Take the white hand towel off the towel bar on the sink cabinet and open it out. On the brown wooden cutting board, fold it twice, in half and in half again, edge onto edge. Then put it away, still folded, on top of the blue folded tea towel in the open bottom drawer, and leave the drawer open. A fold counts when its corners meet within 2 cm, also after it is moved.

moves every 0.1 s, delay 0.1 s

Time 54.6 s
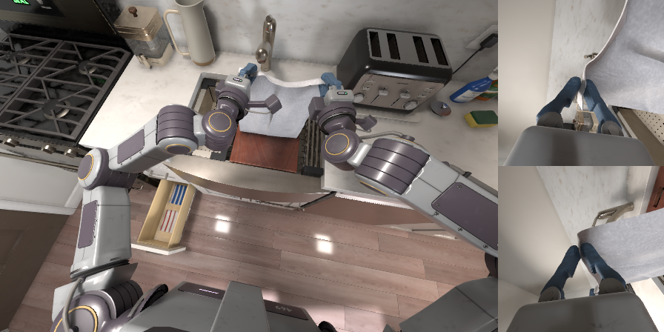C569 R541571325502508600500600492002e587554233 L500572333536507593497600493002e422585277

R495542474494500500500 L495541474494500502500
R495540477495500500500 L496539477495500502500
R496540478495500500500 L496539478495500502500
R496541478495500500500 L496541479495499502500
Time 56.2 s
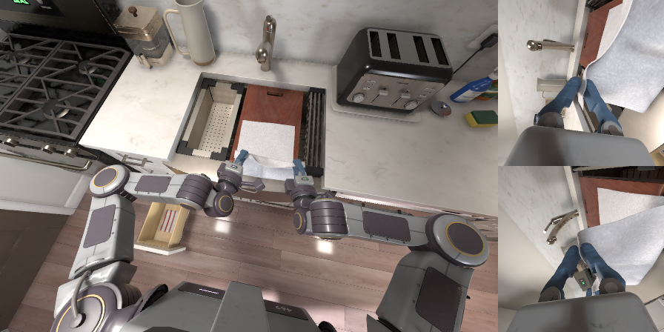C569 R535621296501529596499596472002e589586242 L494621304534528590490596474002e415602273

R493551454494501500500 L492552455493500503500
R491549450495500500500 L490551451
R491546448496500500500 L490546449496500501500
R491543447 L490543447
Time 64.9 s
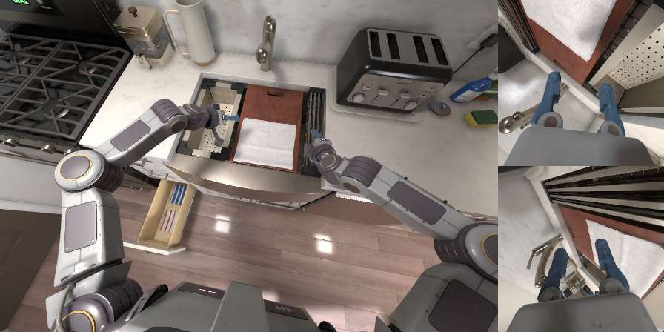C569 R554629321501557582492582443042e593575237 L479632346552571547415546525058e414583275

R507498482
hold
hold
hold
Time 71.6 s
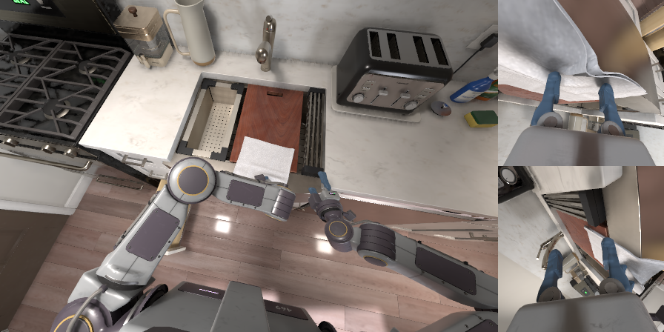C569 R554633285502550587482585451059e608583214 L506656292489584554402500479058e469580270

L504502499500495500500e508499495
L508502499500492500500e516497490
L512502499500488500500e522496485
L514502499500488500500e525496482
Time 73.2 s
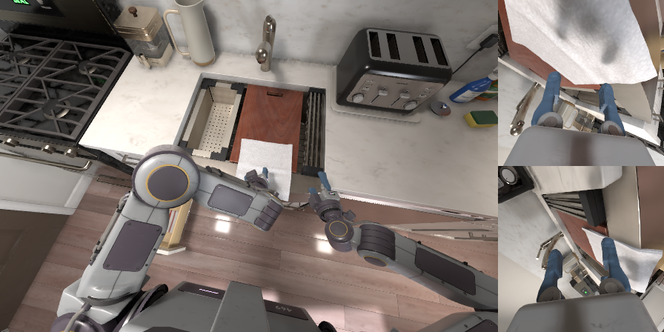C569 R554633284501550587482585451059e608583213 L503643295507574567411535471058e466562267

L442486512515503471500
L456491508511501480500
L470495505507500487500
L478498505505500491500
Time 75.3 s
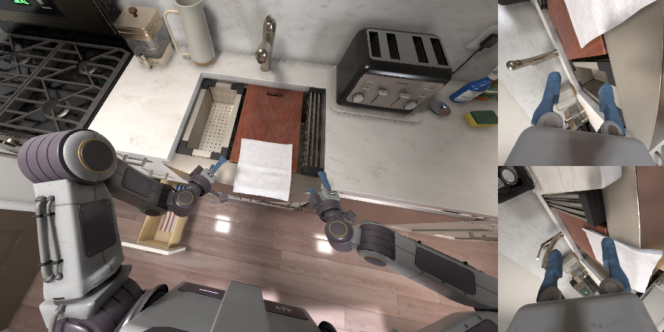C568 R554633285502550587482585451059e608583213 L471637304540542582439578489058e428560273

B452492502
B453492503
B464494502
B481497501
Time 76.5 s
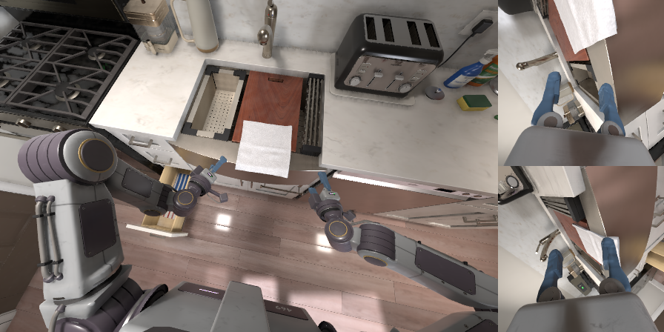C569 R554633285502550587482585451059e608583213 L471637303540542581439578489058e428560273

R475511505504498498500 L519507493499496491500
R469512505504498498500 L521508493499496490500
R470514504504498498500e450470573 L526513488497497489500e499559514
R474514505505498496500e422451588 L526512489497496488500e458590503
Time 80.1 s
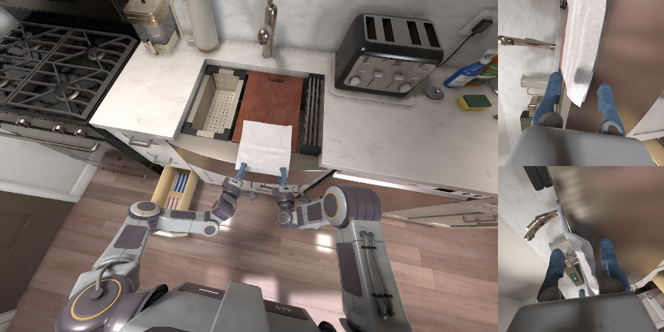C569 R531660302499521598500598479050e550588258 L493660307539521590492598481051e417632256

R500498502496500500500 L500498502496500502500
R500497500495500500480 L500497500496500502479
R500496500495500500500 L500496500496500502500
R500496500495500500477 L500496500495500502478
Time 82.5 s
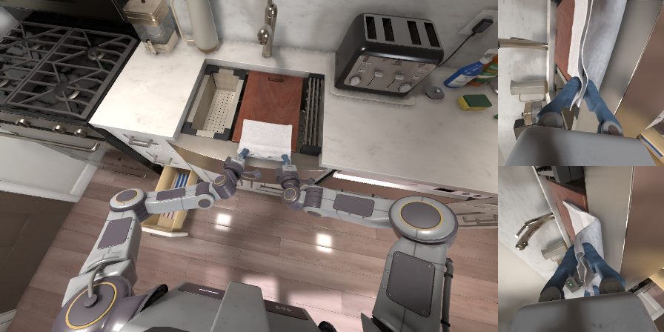C569 R532646314499539592501592461002e579583249 L496646321536539585485592465002e413622263

R509485542493500500500 L505485548493500503500
R508494541493500500500e492504505 L505495547493500502500
R507503539493500500500 L505503545493500502500
R506508537493500500500 L506509544493500502500
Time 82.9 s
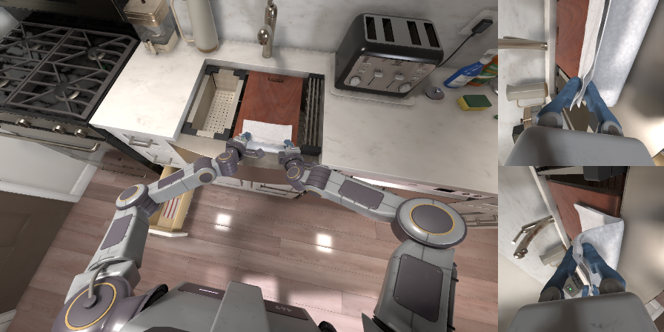C569 R535641327499545589501589455002e580583248 L497641336535545582482589459002e418620266

R505512534493500500500 L506512541493500503500
R504515532493500500500 L506516537493500503500
R503518527492500499500 L505518530493501503500
R503519521492500499500 L504519524493501503500
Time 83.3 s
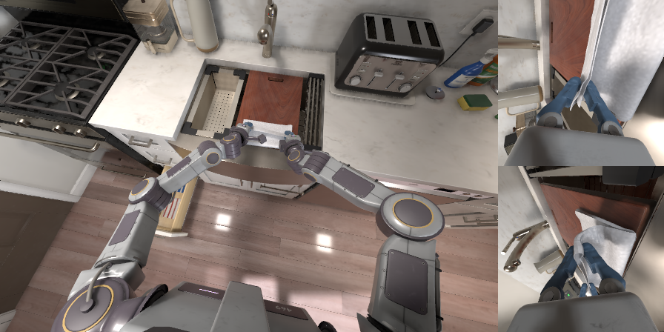C569 R537645338499552585500585448002e575585251 L499645349534552579480585452002e428618270

R502518514 L502519517
R501517509 L501517511496500502500
R500515505 L501515506
R500513503 L500513503
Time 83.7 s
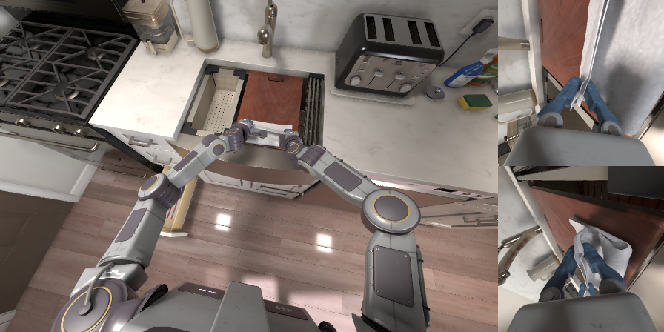C569 R537650343499557582501582443002e569588254 L500650354533557575477582448002e435616272

R500509501 L500509502500500500500
hold
L500502500
R500501500
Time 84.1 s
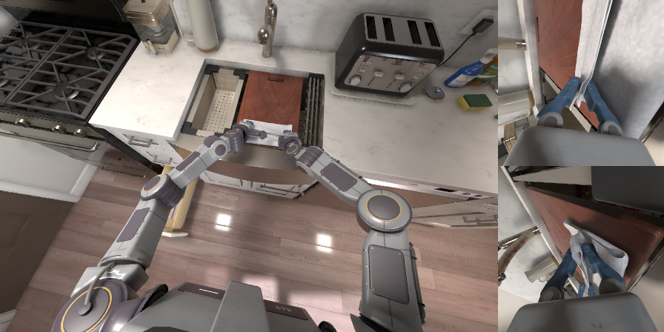C569 R537653343499557582501582443002e567590254 L500653355533557575477582447002e437616272

R500501500
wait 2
R500499501500500500510 L500500501500500500510
R500499502500500500515 L500499501500500500515
R500497502 L500498502
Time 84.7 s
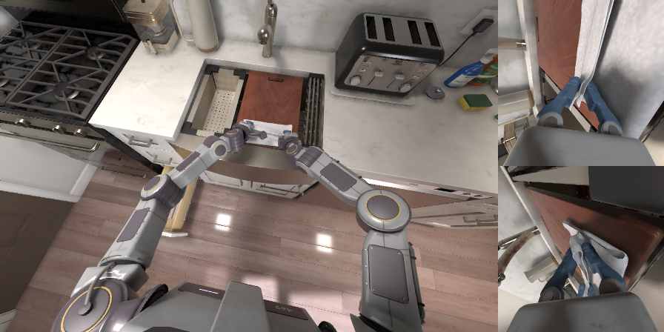C569 R537653343499557582501582443002e567591254 L500653355533557575477582447002e437616272

R500496502500500500522 L501496502500500500521
R500494502 L500496501
R500494501499500500511 L500496500500500501510
R500491500e503497499 L499493498
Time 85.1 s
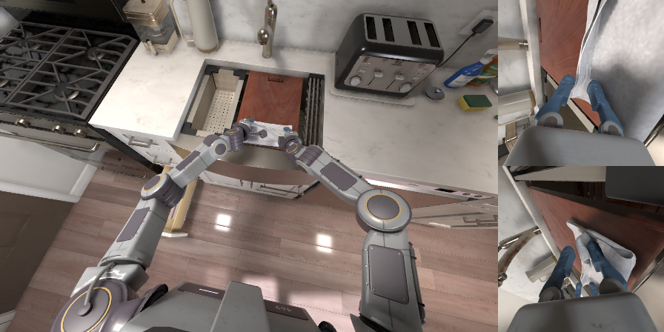C569 R537652344499557582501582443019e567590254 L500652355533557575478582448020e437615272

R500485499 L499487499e500497501
R501477501 L500477500
R500470501 L500471501
R500468501 L500468501
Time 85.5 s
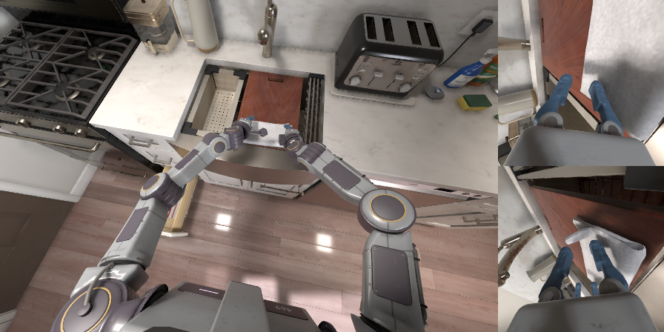C569 R538648344499558582501582442026e568589254 L500649355532557575477582448026e437615272

R500468500500501502510 L499468500500500500504
R504473499496503509500 L494471497
R510476496492505517517 L485475492500499500506e482491503
R520479492488507523500 L470478484e464493499
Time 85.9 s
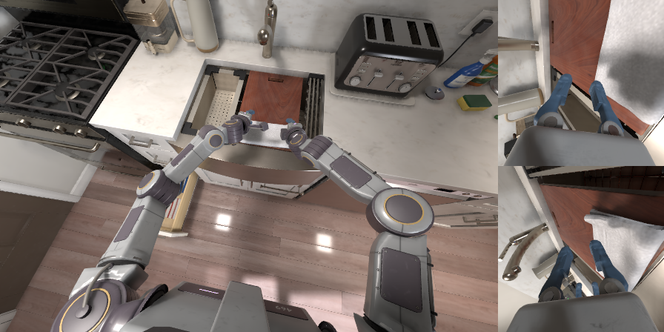C569 R538639344499558581499581442027e570583253 L500639355532557575477582448030e435612274

R529481489487507527519 L454480476500498500500e448491495
R540483485486508528500 L437483466e431489487
R547485482486508528505 L426486460499498500503e422481480
R547487482488507525500 L427490459e425480474
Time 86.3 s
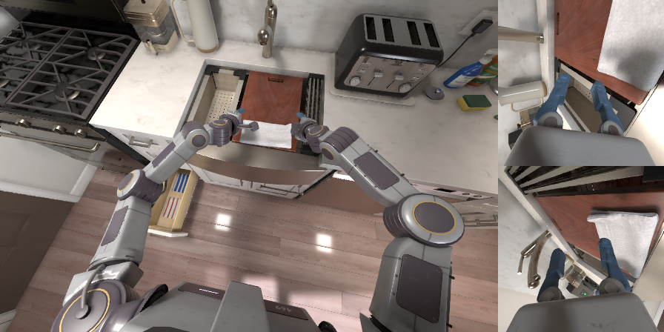C569 R545633342488566574474570433051e578580249 L488632349532556576478583448032e422609273

R543491484490506521504 L434493463
R538493486492505517500 L442495467499499500500e444480469
R534494488493504515500 L448496471499499500500e452480469
R525496491495503511500 L462498479
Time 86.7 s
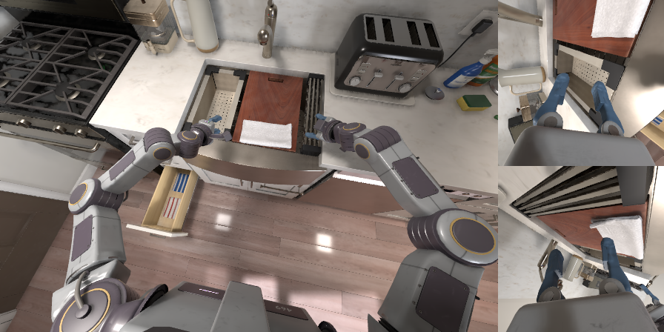C569 R559629336477570567454553429058e587580243 L467629338531557577479582447035e400604265

L478499487
hold
hold
hold
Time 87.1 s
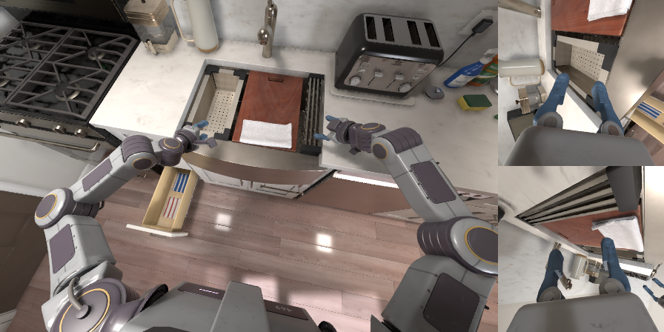C569 R565628334472570565448546428058e590580240 L458628333530557577479582447035e392600259

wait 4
L499501501
hold
hold
hold
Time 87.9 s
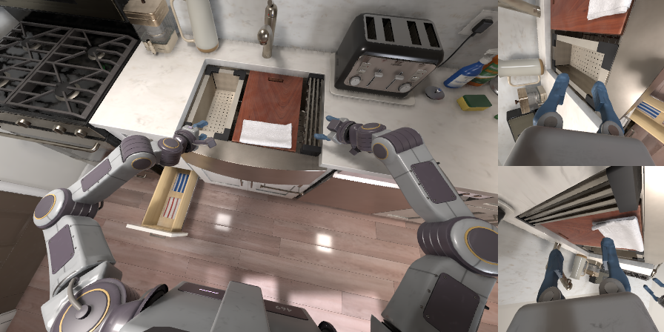C569 R565628334472570565448546428058e590580240 L458628333530557576479582447035e392600259

hold
B501504500
B502514500
L499499500 B503530499
B505544499
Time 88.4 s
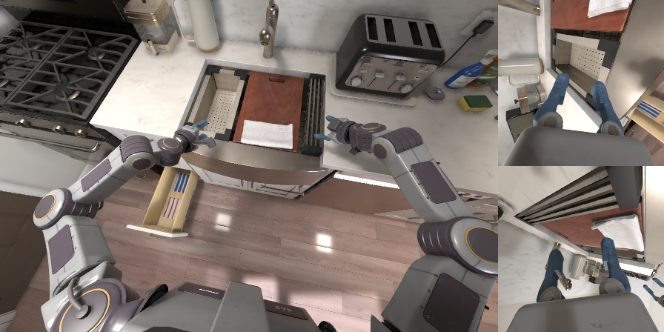C569 R565628334472570565448546428058e591580240 L458628333530557576479582447035e392600258

B506555499
B507559499
B506559499
B506553499
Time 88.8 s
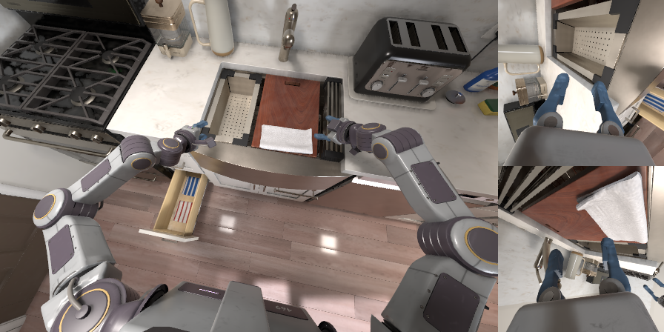C569 R565628334472570565448546428058e593580239 L458628333530557576479582447035e394600258

B505542500
B503528500
hold
hold
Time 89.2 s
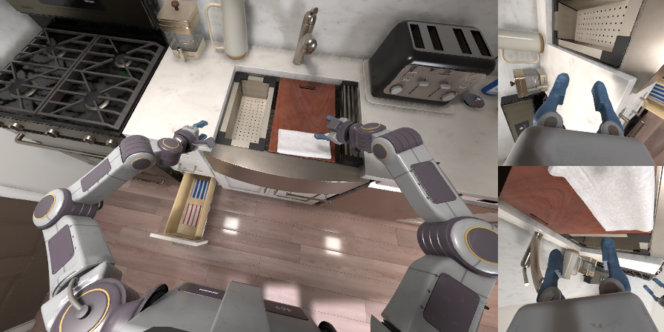C569 R565628334472570565448546428058e591580240 L457628333530557576479582447035e392600258

hold
hold
hold
hold
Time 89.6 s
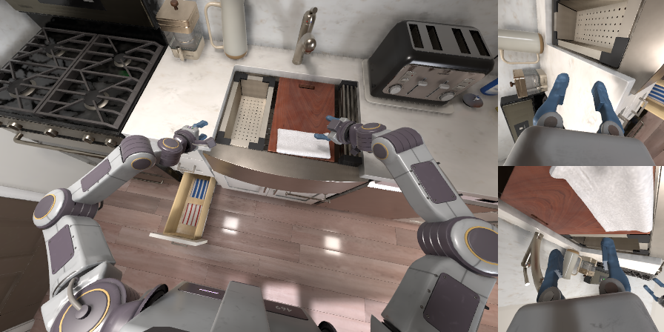C569 R565628334472570565448546428058e590580240 L458628333530557576479582447035e391600259

hold
hold
R502511499494500503500 L494502491498503505500
R505522497489500507500 L487503481496506510500
R506531496484501510500 L481504473494509514500
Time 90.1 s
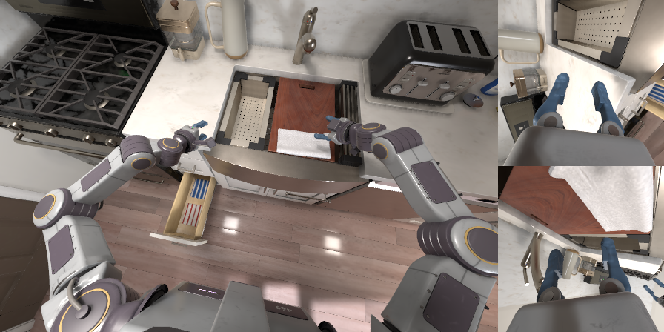C569 R565628334471571565448545428058e590580240 L457628332530558576478582447035e391599259

R505533496482501512500 L478505469493511516500
R505533496481501512500 L478505468493511517500
R504533496481501512500 L478506468493511517500
R504531497482501512500 L478505468493511517500
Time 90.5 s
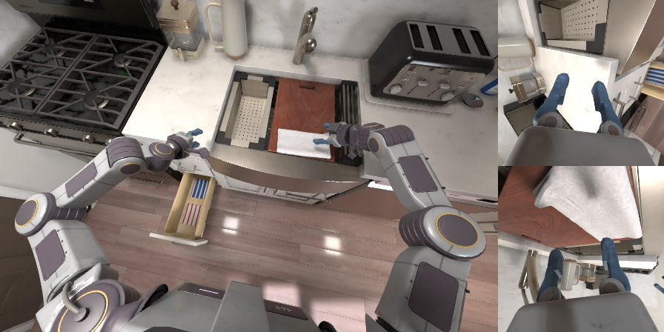C569 R567638333463577551443525422058e583583246 L452629324528566569461574445035e387595255

R502527498483501511500 L478506468493511517500
R500523498488500507500 L478505468493511517500e490485490
R499521498 L478506468492511517500e492484491
R499521498 L477505468492511517500e492483490
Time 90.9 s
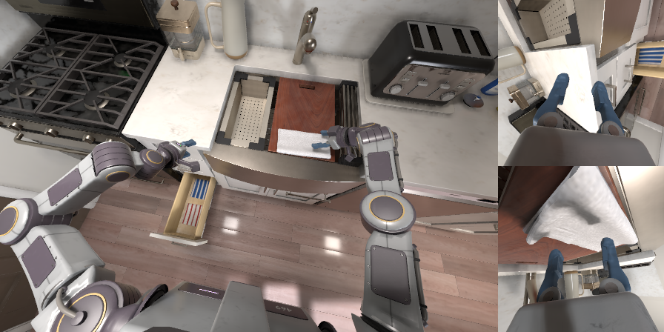C569 R568648332454580538440503420058e568592254 L445631314523575562442562446035e384592252

R500521499 L477505468492511518500e493484492
R500517500 L477505468493511518500e493487490
R500513500e508511496 L478505470493511517500e495489492
R500509500e507507496 L484504478495508512500
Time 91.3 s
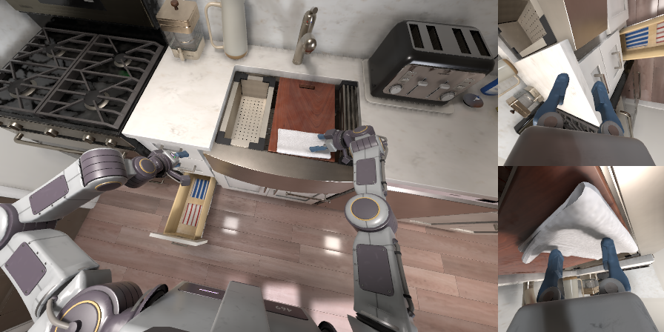C569 R567654332453581535441500419058e567599253 L438633304515583554427546450035e382587249

R500506499500500501500 L490502487
L496501494498502503500
hold
hold
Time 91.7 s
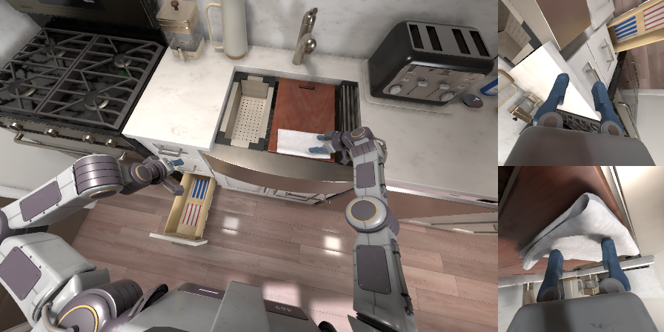C569 R567655332452581535441500419058e568600252 L434634299510586550419536454035e381585247

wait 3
L500500499
L501500498
hold
hold
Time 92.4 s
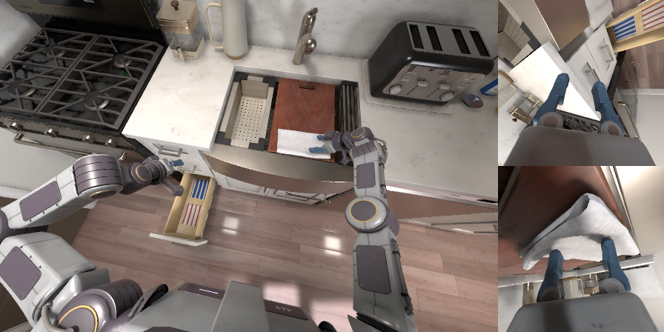C569 R567655332452580535441500419058e568601252 L434634299510587549419536454035e381585247

hold
hold
R501507497500507501500e519476498
R498505491499512500500e534460492
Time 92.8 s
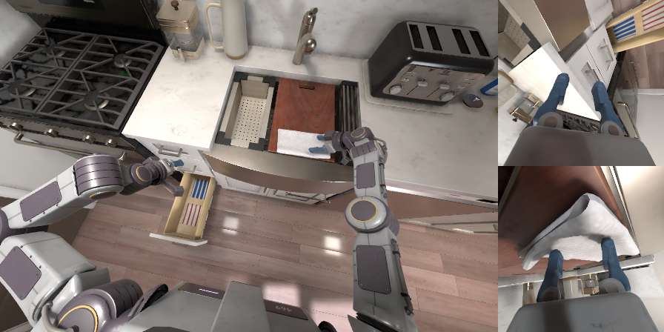C569 R567655332452580535441500419058e568601252 L434634298510587549419536454035e381585247

R494504484499516499500
R488504472498518498500
R483504464498520498500
R481504463498523499500
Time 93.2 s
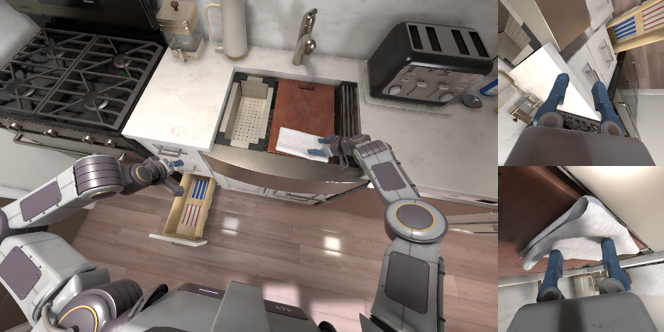C569 R567655328458580543428500431058e580589248 L434634298510586549419536454035e381585247

R482504465498524499500
R483504468499525499500
R484504471499525500500
R485505473499526500500
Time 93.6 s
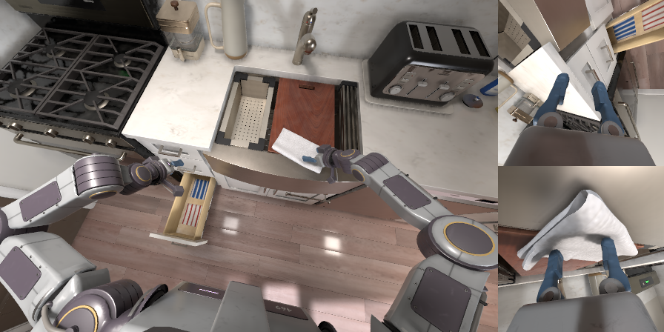C569 R562655319472580552413501452058e591583239 L434634298510587549419536454035e381585247

R486506475498526501500
R486506477498526501500
R486506478498525501500
R486504481499525500500e492503508
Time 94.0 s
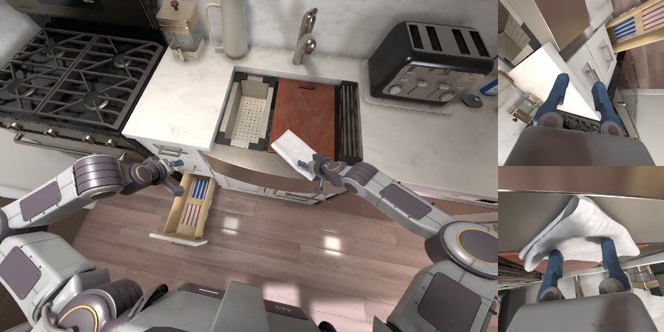C569 R557656312487581558403500477058e594582237 L434634298510587549419536454035e381585247

R486503483499525500500e488503512
R486503484499526500500e483503515
R486503486499526500500e478503519
R486503488499526499500e473505522
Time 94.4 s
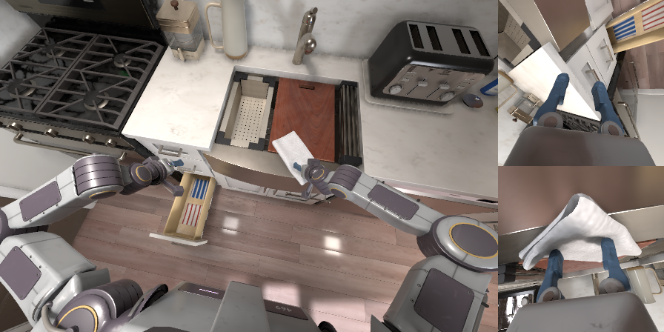C569 R553656307502581559400499504058e591582240 L434633298510587549419536454035e381585247

R486503490500525499500e469505523 Le501500501
R486503492500525500500e467506524
R487503493500525500500e464506524
R487503494499526500500e458502523
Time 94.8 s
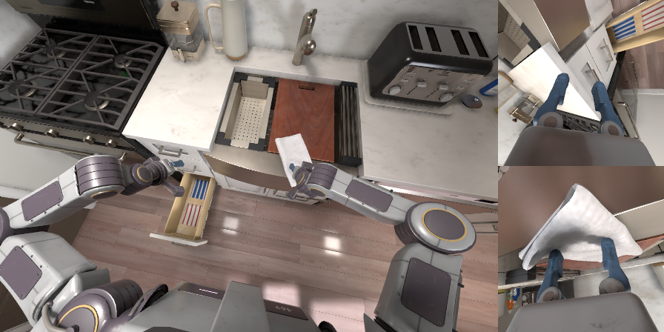C569 R550657305518581556405499531058e583583246 L434634298510587549419536454035e381585247

R487503496499526500500e455498521
R488503498499526500500e452495520
R489503499500524499500e454497516
R492503499500518500500e468499510
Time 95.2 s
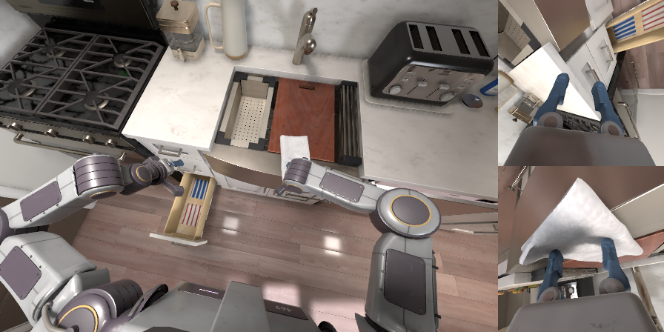C569 R546656304532581549417500555058e570582253 L434634298510586549419536454035e381585247

Re481501506
hold
hold
hold
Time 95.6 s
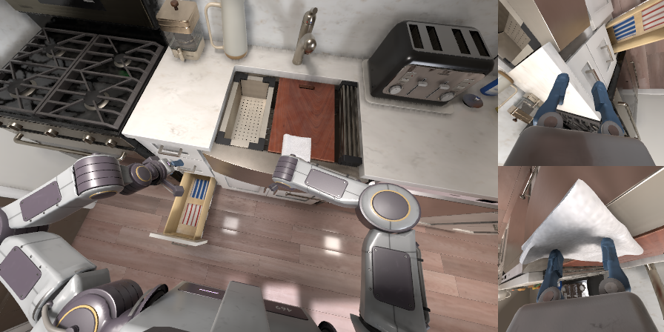C569 R545656304538581545424500565058e562582255 L434634298510587549419536454035e381585247

R499501499
R499493499e498491500
R499484499e499481498
R500476500e496474498
R501474500500498498500e494470497
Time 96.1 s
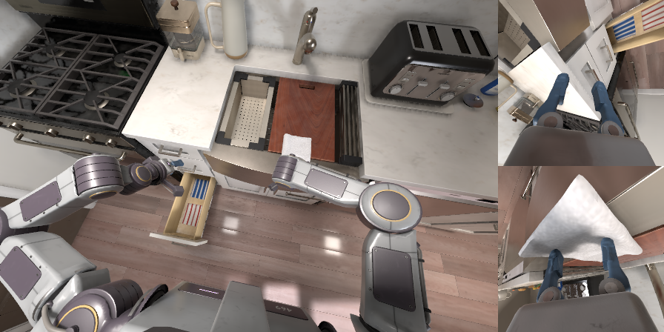C569 R544656304538581545424499565058e562580255 L434634298510587549419536454035e381585248

R501479500500491492500e487469497
R502484498500482485500e479465496
R502488497500474479500e473465495
R504490497500470476500e475469494
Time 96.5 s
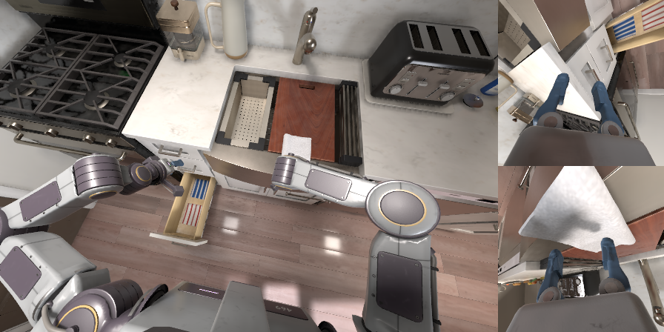C569 R545648304539579548420504559058e559570255 L434634298510587549419536454035e381585248

R506491495499469475500e481478495
R507492492499469475503e488484495
R507492490500469475500e492488496
R506493489500469475500e494490496
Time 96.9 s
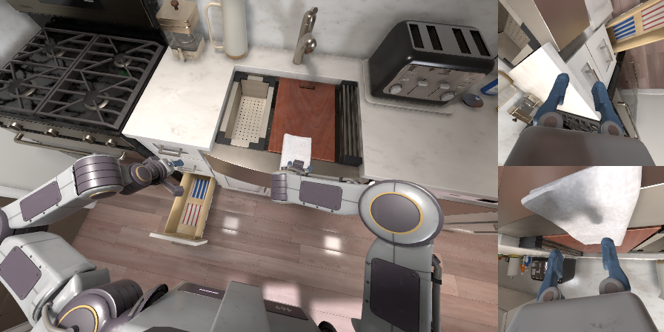C569 R546645302541568561409526531059e553562253 L434634298510587549419536454035e381585248

R507493487500469475500e496492497
R508494485500469475500
R509494484500468475500
R509495483500468475500
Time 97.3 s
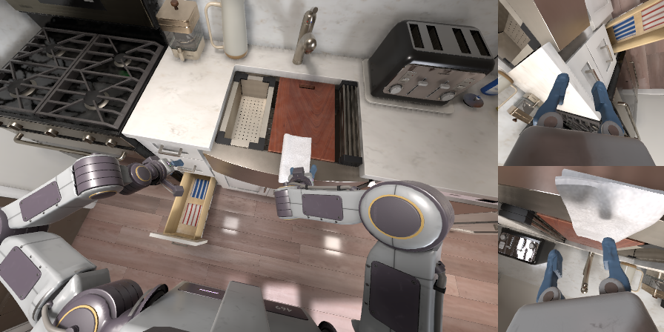C569 R548643299535558573414550501061e551559252 L434633298510587549419536454035e381585248

R510496481500468475500
R510496480500469475500
R510498480500471476500
R509499481500473478500
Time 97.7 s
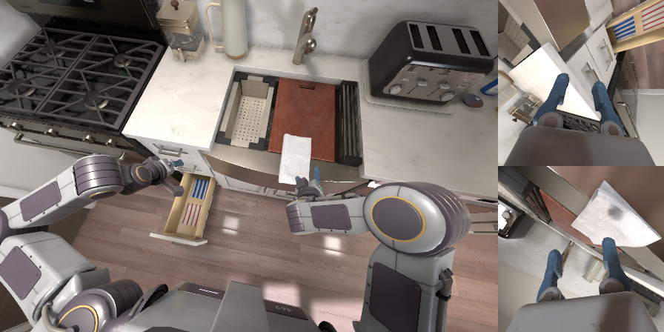C569 R551641293522551583435571474061e552556251 L434634298510587549419536454035e381585248

R508499484501478482500
hold
R503497495e483491495
Re491495497
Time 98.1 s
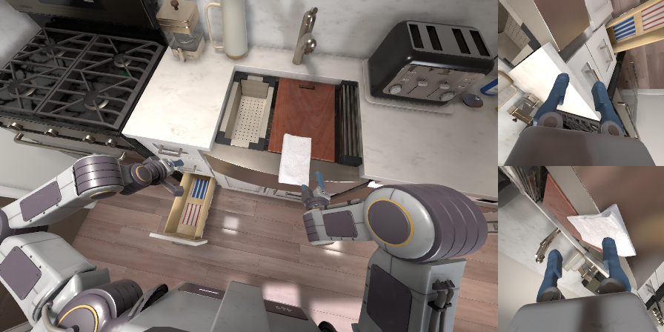C569 R553641288511547588459582461061e548553249 L434634298510587549419536454035e381585248

hold
hold
hold
Re509499500
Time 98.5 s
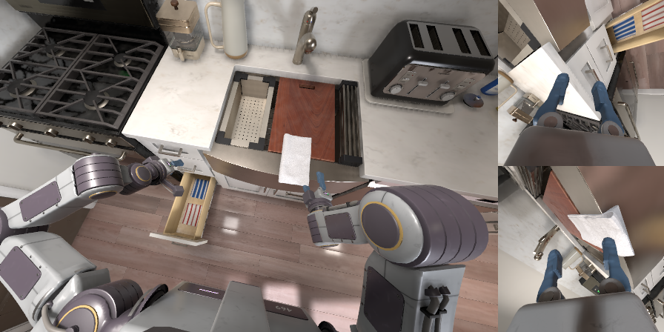C569 R554640287510547588461583460061e546552248 L434633298510587549419536454035e381585248

Re528498498
Re545499496
Re556502493
R500500499e560504489
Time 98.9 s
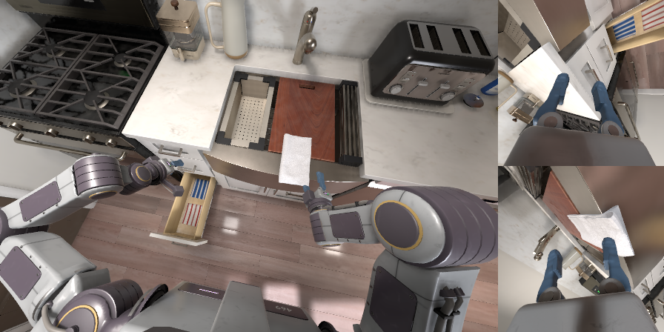C569 R554640288510547588461583460061e552551248 L434633298510587549419536454035e381585248

R499500499500499500500e558509487
Re554512485
Re550515484
R496501499500499499500e547522485
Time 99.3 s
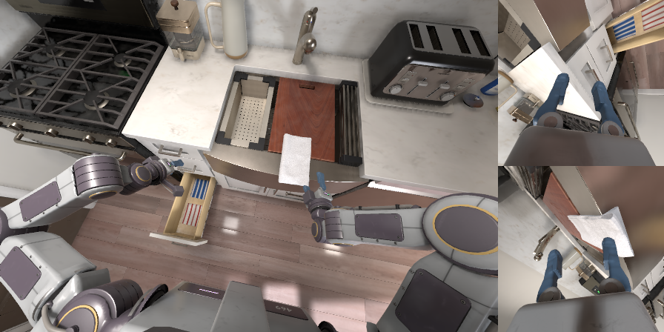C569 R554641287510547588461583460061e570554244 L434633298510587549419536454035e381585247

R481510493502497492500e545550494
R466521486505495483500e527575511
R460529482507494475500
R463531483509493471500
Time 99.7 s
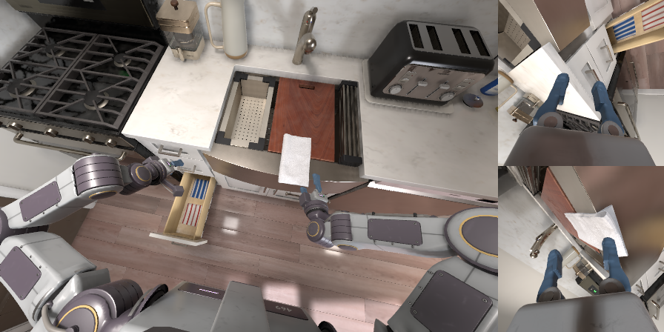C569 R550643286511545589467586460061e585566241 L434633298510587549419536454035e381585248

R473531489510494477500
R485530494510496485500
R493528500510498493500
R498526503509499497500
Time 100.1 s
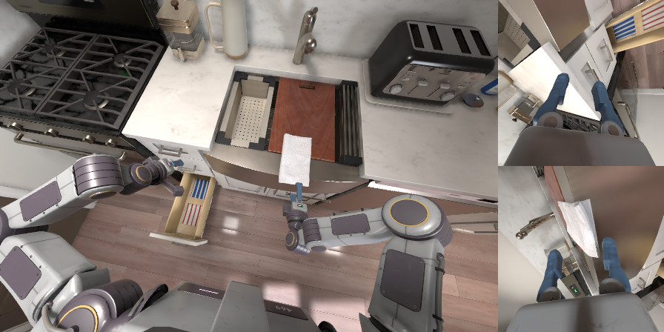C569 R541653282515533593493594468061e576585251 L434633298510587549419536454035e381585248

R500519504507500499500
hold
hold
hold
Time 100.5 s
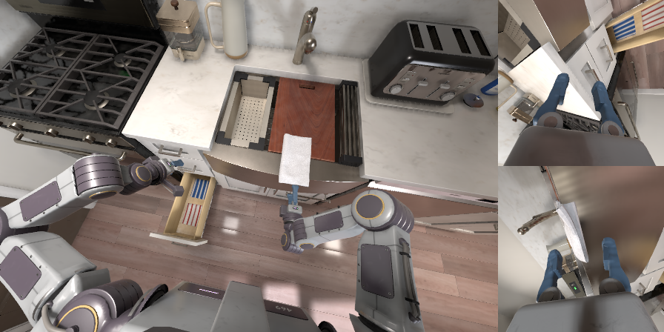C569 R540659283516525596496597476061e567591254 L434633298510587549419536454035e381585248

R500501500500500500500
hold
hold
R502500510
R504500520
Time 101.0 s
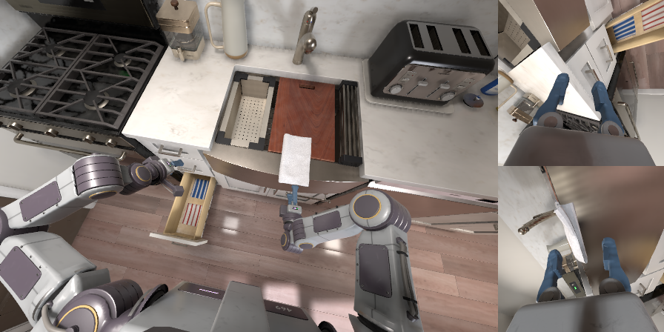C569 R540660283516524596496597476061e566591254 L434633298510587549419536454035e381585248

R506499528
R506499528500500500497
R505499523
R503500517500500500483
